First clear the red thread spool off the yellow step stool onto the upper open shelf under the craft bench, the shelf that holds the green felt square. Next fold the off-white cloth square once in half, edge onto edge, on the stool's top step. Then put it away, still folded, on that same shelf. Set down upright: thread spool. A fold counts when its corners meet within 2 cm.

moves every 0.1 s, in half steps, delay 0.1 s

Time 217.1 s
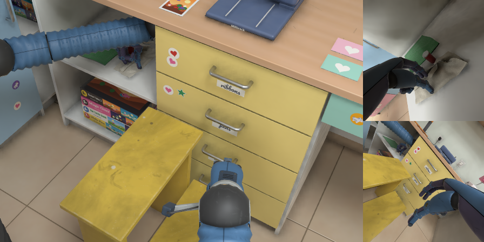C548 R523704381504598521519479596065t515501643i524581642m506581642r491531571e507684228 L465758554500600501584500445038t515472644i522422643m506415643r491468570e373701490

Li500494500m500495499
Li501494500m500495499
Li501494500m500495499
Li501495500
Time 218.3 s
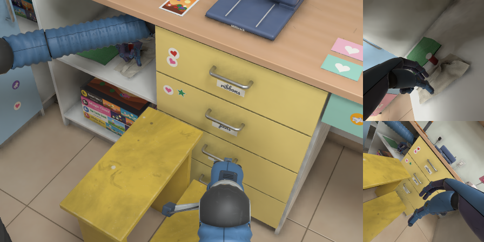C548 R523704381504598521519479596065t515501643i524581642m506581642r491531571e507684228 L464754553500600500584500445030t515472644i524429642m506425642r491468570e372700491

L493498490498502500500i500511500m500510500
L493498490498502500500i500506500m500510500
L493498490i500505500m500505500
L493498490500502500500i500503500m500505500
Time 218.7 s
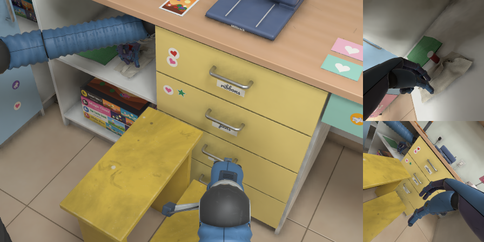C548 R523704382504598521519479596065t515501643i524581642m506581642r491531571e507684228 L463755552500600499583499444017t515472644i524442642m506439642r491468570e369700491

L493498490t500497500i500502499m500501499
L493500490500502500500t500491500i499504498m500503498r500500498
L496498494t500501500i500501500m500502500r500500501
Li500500501r500500501
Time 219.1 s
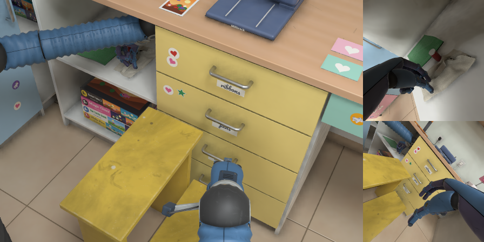C548 R523704382504598521519479596065t515501643i524581642m506581642r491531571e507684228 L462755550501600499582499443009t515469644i524445641m506443641r491468570e367700490

L498496498
hold
hold
L498506500498498498500
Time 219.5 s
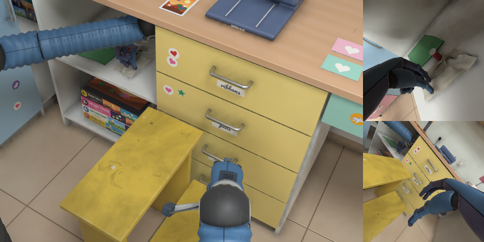C548 R523704382504598521519479596065t515501643i524581642m506581642r491531571e507684228 L461755549501600499582499443012t515472644i524445642m506445642r491468571e366700490

L498512500498496496500e498504496
L496514498498498496500
L498508498
L498506498
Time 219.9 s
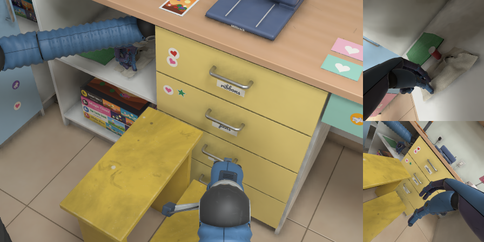C548 R523704382504598521519479596065t515501643i524581642m506581642r491531571e507684228 L461757549503600498583497444012t515472644i524445642m506445642r491468571e365701490

L500504500
hold
hold
hold
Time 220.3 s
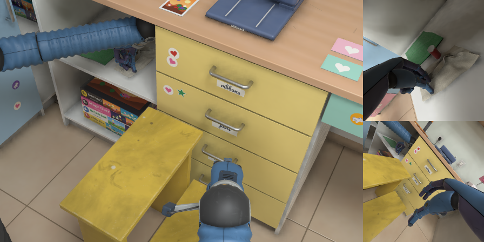C548 R523704381504598521519479596065t515501643i524581642m506581642r491531571e507684228 L460759549503600498583496444012t515473644i523445642m506445642r491468571e365701490

L500502498i500499500
L500504498
hold
L500506498i501499500
Lt501499500m501500501
hold
L502506498
Lm500499500
hold
Li499497500m499497500
hold
Li499497500m499497500
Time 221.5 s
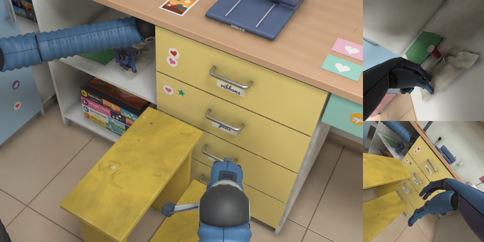C548 R523704381504598521519479596065t515501643i524581642m506581642r491531571e507684228 L460759549503600498583496444013t515472644i524444642m507445642r491468571e365701490

L500506498i499497499m500497499
Lm500497499
Li499496500m500497499
Li500495501m500496500
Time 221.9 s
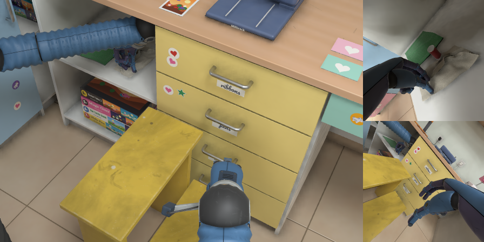C548 R523704381504598521519479596065t515501643i524581642m506581642r491531571e507684228 L460759549503600498583496444016t515472644i522441641m506441641r491468571e365701490

Li500495501m500496500
Li500495501m500495501
Li500495501m500495501
Lm500495501
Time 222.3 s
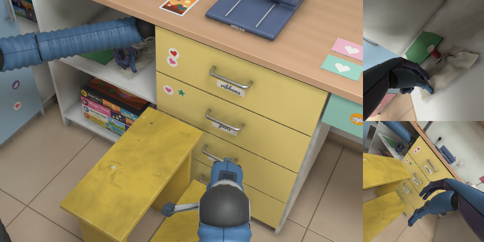C548 R523704381504598521519479596065t515501643i524581642m506581642r491531571e507684228 L460759549503600498583496444021t515472644i522437641m506436641r491468571e365701490

Li501495501m500495501
Lm500495501
Li501495501
Li500495501m500495501
hold
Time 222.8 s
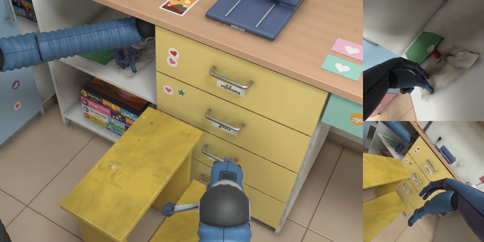C548 R523704381504598521519479596065t515501643i524581642m506581642r491531571e507684228 L460759549503600498583496444024t515472644i522434641m506430642r491468571e365701490

Li500495501m500495500
Li500493501m500495501
Lm500495501
Lm500494501
Li500493501
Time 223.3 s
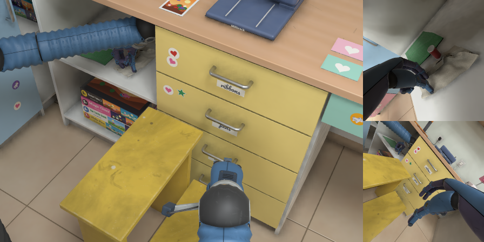C548 R523704381504598521519479596065t515501643i524581642m506581642r491531571e507684228 L460759549503600498583496444027t515471644i522431641m506427641r491468571e365701490

Lm500494501
Li500493501m500494501
Li501493501m500494501
Lm500494501
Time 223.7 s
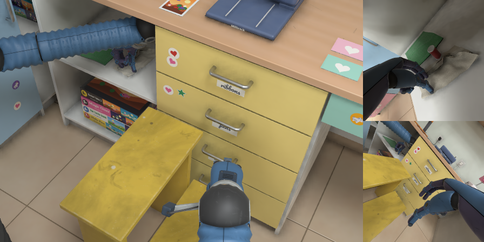C548 R523704381504598521519479596065t515501643i524581642m506581642r491531571e507684228 L460758550503600498583497444030t515471644i522428642m506423642r491468571e365701490

Li501493501m500494501
Lm500494501
Li500493501m500494501
Lm500494501
Li500493501m500494501
Lm500494501
L500508498500500502500i501493501m500494501
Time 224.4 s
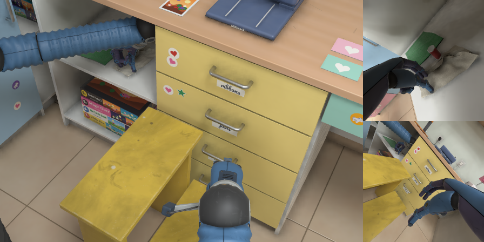C548 R523704381504598521519479596065t515501643i524581642m506581642r491531571e507684228 L460758550503600498583497444034t515470644i522423642m506418641r491468571e365701490

hold
Li500493501
hold
Li500493501
Lm500493501
hold
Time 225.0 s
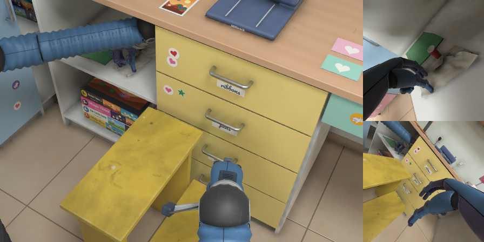C548 R523704381504598521519479596065t515501643i524581642m506581642r491531571e507684228 L461758550502600499583498444036t515469644i522421642m505416642r491468571e366701490

hold
Li500493501m501493501
Lm501493501
hold
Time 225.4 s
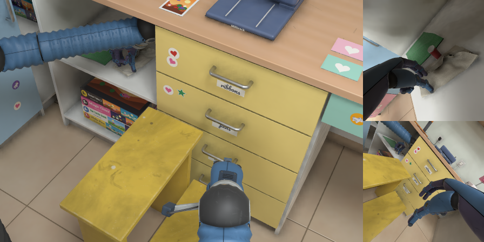C548 R523704381504598521519479596065t515501643i524581642m506581642r491531571e507684228 L460758550501600499583498444039t515469644i522420642m506411642r491468571e366701490

Li500493500m500494500
hold
Li500493500
Li500493500
Li501493500
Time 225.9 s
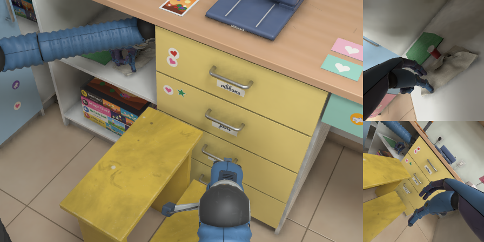C548 R523704381504598521519479596065t515501643i524581642m506581642r491531571e507684228 L460759550501600499583498444042t515469644i522416642m506408641r491468571e366701490

Li501493500
Li501494500
Li501495500
hold
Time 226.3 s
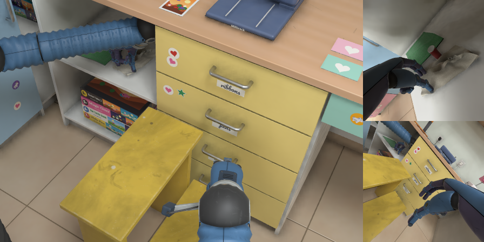C548 R523704381504598521519479596065t515501643i524581642m506581642r491531571e507684228 L460759550502600499583498444045t516469644i522411641m506407641r491468571e366701490

hold
Li500498501
Li500494500m500493500
hold
Li500493500m500493500
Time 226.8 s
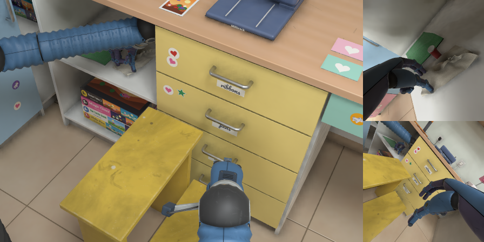C548 R523704381504598521519479596065t515501643i524581642m506581642r491531571e507684228 L460759550502600499583498444049t515469644i523407642m506404641r491468571e366701490

Lm500494500
hold
hold
Li500495500
Lm500497501
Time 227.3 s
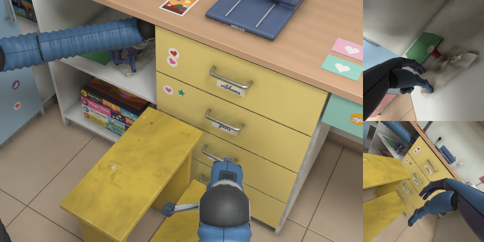C548 R523704381504598521519479596065t515501643i524581642m506581642r491531571e507684228 L461758550502600499583498444052t515469644i523404642m506400641r491468571e366701490

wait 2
L500492498t499503500i501505500m500504501
L500480500i501508500m500508501
L504478504500512500500i501512500m500511500
L507482508502524500500i500511500m500511500
L509490509502532500500i500511500m500511500
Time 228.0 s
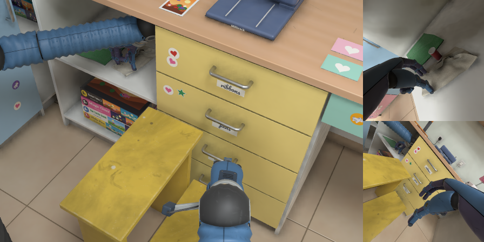C548 R523704382504598521519479596065t515501643i524581642m506581642r491531571e507684228 L461756550501600499581498441047t515472644i524412642m506408642r491468571e365700491

L511494509502536500500i500511500m500511500
L511496511502538500500i500511500m500511500
L511498513502536502500i500511500m500511500
L511498511502536502500i500510500m500510500e481474513
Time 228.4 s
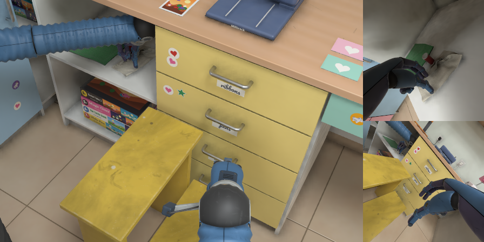C548 R523704381504598521519479596065t515501643i524581642m506581642r491531571e507684227 L463755552501600500563499422032t515472644i524426642m506422642r491468571e361695494

L511496511502536500500i500510500m500510500
L509496511502536500500i500510500m500510500
L509498511502536500500i500504500m500511500
L511498511504536500500i500505500m500505500
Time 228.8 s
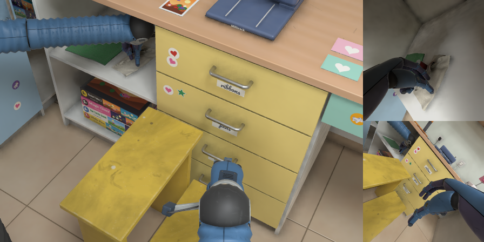C548 R523704382504598521519479596065t515501643i524581642m506581642r491531571e507684227 L465755555500600501543501410021t515472644i524438642m506434642r491468571e357689497

L511496513504536500500m500505500
L511498511502538500500t500497500i500501500m500501500
L511498511502536500500t501492500i499502499m500503499r500500497
L511496509502532500500t500501500i500501500m500502500r500501500
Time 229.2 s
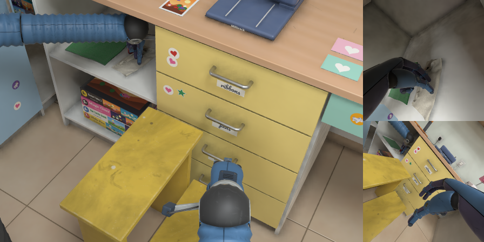C548 R523704382504598521519479596065t515501643i524581642m506581642r491531571e507684227 L467755558499600503514503401013t515471644i524444642m506443642r491468571e353685499

L507498510502526500500r500500501e489480509
L502498506502516500500
hold
hold
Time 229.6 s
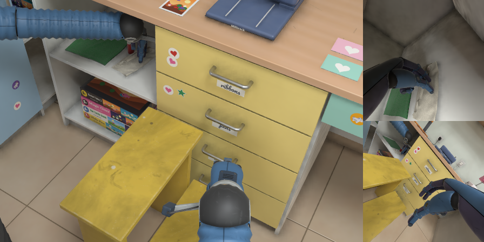C548 R523704381504598521519479596065t515501643i524581642m506581642r491531571e507684227 L469755560500600505495505400012t515472644i524445642m506445642r491469571e350680501

hold
hold
L500494498500486500500
L500494498500474500500
L500494498500468500500
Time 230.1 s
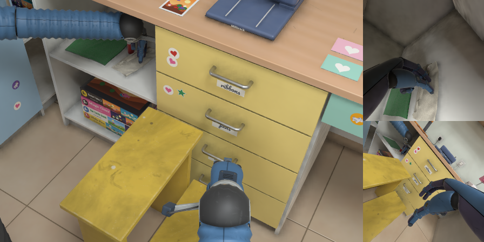C548 R523704382504598521519479596065t515501643i524581642m506581642r491531571e507684227 L469755560500600505498505400012t515472644i524445642m506445642r491468571e351681501

L498496498500466500500
L498494498500466500500
L498496498500466502500
L498492498502466502500
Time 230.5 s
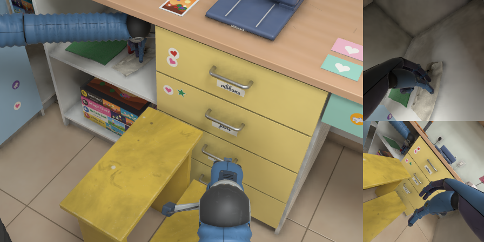C548 R523704382504598521519479596065t515501643i524581642m506581642r491531571e507684228 L468755560500600504523504403012t515472644i524445642m506445642r491468571e356687498

L498494498502466500500
L498494500500470500500
L500496498500476502500
L500496498500484502500
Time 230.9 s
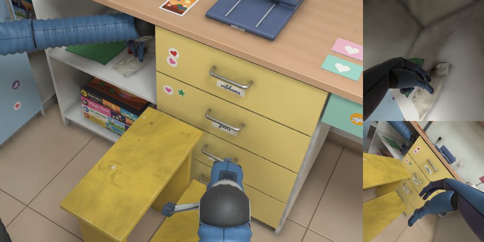C548 R523705382504598521519479596065t515501643i524581642m506581642r491531571e507684228 L468754560499600504545504411012t515472644i524445642m506445642r491468571e362692496

hold
hold
hold
L500498506500516500500e488488507
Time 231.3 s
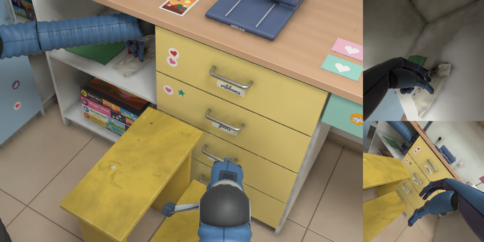C548 R523705382504598521519479596065t515501643i524581642m506581642r491531571e507684228 L468754560498600504552504415012t515472644i524445642m506445642r491468571e365693495

L503498514498530500500
L503498518498534498500
L505498518498536498500
L505498516498536498500
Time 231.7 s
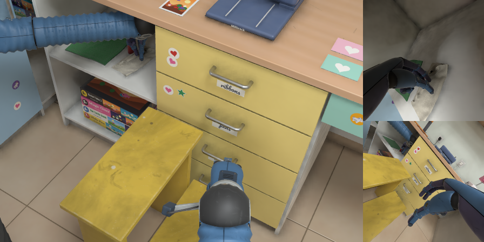C548 R523704382504598521519479596065t515501643i524581642m506581642r491531571e507684227 L468754562498600503539504408012t515472644i524445642m506445642r491468571e361689497

L505498516496536498500
L503500516496536498500
L503502516498532498500
L503506512500522498500e490488507
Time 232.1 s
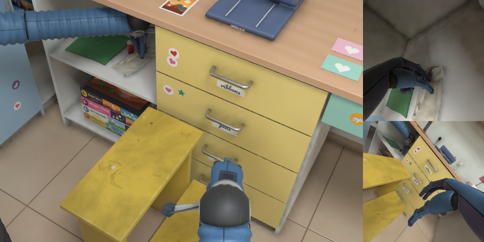C548 R523705382504598521519479596065t515501643i524581642m506581642r491531571e507684227 L469755566499600501510501401012t515472644i524445642m506445642r491468571e356685499

L502510506500512500500e498498502
L502506500
L500500500
hold
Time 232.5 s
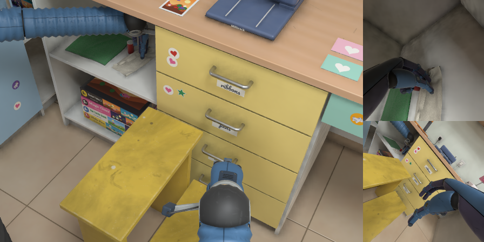C548 R523705382504598521519479596065t515501643i524581642m506581642r491531571e507684227 L470757568499600500499500400012t515472644i524445642m506445642r491468571e355683500

hold
hold
L502502498
L502508498
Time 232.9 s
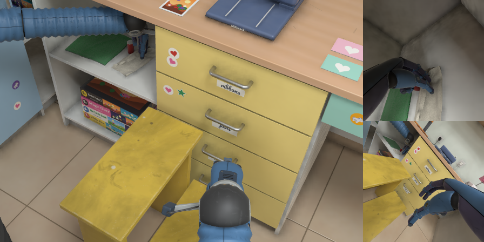C548 R523705382504598521519479596065t515501643i524581642m506581642r491531571e507684228 L470757568500600500499500400012t515472644i524445642m506445642r491468571e355683500

L500506498
hold
hold
hold
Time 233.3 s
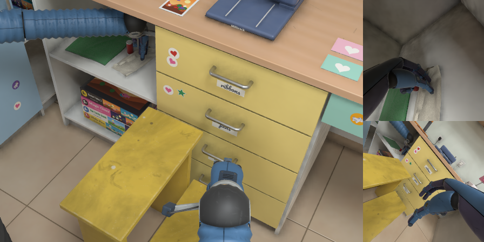C548 R523704381504598521519479596065t515501643i524581642m506581642r491531571e507684228 L470758568500600500499500400012t515472644i524445642m506445642r491468571e355684500

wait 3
L500502500
L500504500
L500506498t501500500
Lm501500500
hold
hold
Lm500499500
hold
L500508498
L500508498500500500500
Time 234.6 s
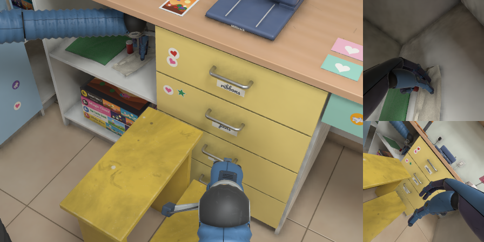C548 R523705381504598521519479596065t515501643i524581642m506581642r491531571e507684228 L470758568500600500499500400012t515472644i524445642m507445642r491468571e355684500

hold
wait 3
Li499497499m499497499
hold
Lm499497499
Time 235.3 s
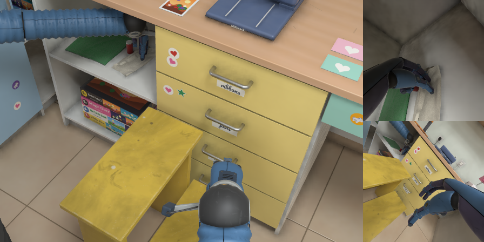C548 R523704381504598521519479596065t515501643i524581642m506581642r491531571e507684228 L470758568500600500499500400014t515472644i523444641m506443641r491468571e355684500

Li499496500m500496499
Li499496500m500496500
Li499495501m500495501
Li499495501m500495501
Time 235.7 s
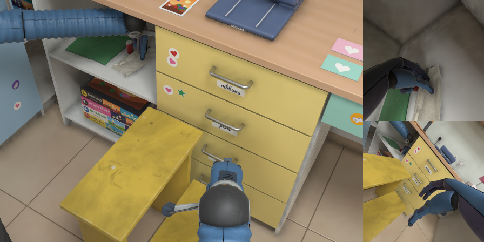C548 R523704381504598521519479596065t515501643i524581642m506581642r491531571e507684228 L470758568500600500499500400018t515472644i522439641m506438640r491468571e355684500

Li500495501m500495501
Li500496500m500495501
Li500496500m500495501
Li500495500m500495500
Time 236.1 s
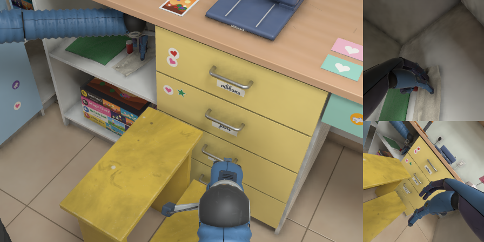C548 R523704381504598521519479596065t515501643i524581642m506581642r491531571e507684228 L470758568500600500499500400024t515472644i521434642m506433641r491468571e355684500

Li501495500m500495500
Li501495501m500495501
Li501494501m500495501
Li500494501m500495501
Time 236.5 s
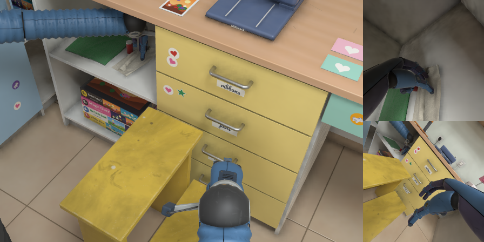C548 R523704381504598521519479596065t515501643i524581642m506581642r491531571e507684228 L470758568500600500499500400029t515472644i522429642m506428641r491468571e355684500

Li500495500m500495500
Li500495500m500495500
Li501495500m500495500
Li501495500m500495500
